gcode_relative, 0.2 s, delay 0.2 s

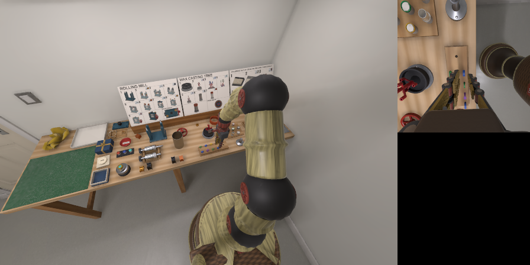R 510 -134 84, 0 0 -100, -100 3 0, 22. Camera 50 167 890, 59 -19 -79, -30 -95 0

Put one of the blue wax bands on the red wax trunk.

G91 G1 X0.2 Y0.6 Z-14.8
